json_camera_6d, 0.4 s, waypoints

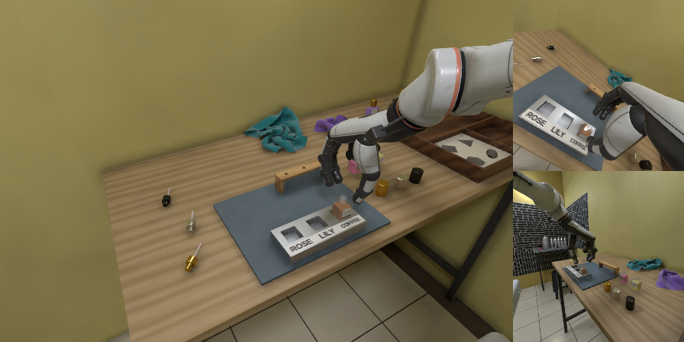R 189 32 639, 3 82 58, -47 -50 73, 52, tips 21 30 176, 34 103 178, 9 103 178, -14 57 94, -31 56 85. Camera 513, -3 -82 -58
{"arm": {"position": [0.189, 0.032, 0.639], "rotation": [-0.882, 0.294, -0.369, -0.471, -0.495, 0.730], "gripper": 0.052, "thumb": [0.021, 0.030, 0.176], "index": [0.034, 0.103, 0.178], "middle": [0.009, 0.103, 0.178], "ring": [-0.014, 0.057, 0.094], "little": [-0.031, 0.056, 0.085]}}

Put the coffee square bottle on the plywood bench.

{"arm": {"position": [0.190, 0.049, 0.653], "rotation": [-0.883, 0.293, -0.367, -0.468, -0.497, 0.731], "gripper": 0.051, "thumb": [0.021, 0.031, 0.176], "index": [0.034, 0.102, 0.178], "middle": [0.009, 0.102, 0.178], "ring": [-0.014, 0.057, 0.093], "little": [-0.030, 0.056, 0.084]}}
